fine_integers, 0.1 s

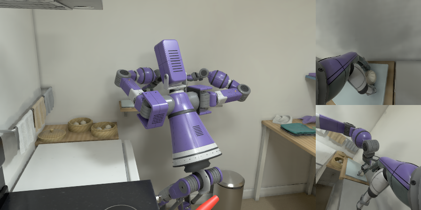R 353 -198 294, 31 35 -88, 59 66 47, 96, tips 15 -12 123, 21 106 124, 4 106 125, -13 107 122. L 506 -43 197, 0 0 -100, -95 -33 0, 57, tips 15 -11 124, 23 -83 125, 7 -83 126, -10 -40 66. Base. Camera -1124 892 724, 81 -51 -29, -53 -85 2
35290,-19835,29388,10398,26986,6709,9600,1496,-1198,12308,2111,10566,12424,395,10619,12530,-1254,10669,12162,50574,-4329,19744,-25570,18220,-39,5663,1473,-1096,12438,2337,-8263,12519,659,-8255,12561,-986,-4013,6573,0,0,0

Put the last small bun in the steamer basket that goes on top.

35291,-19841,29381,10399,26987,6708,9600,1493,-1193,12310,2112,10562,12425,393,10616,12531,-1256,10666,12164,50582,-4331,19777,-25569,18223,-42,4667,1473,-1696,12438,2337,-7763,12519,659,-7755,12561,-988,-4004,6547,-5,0,0
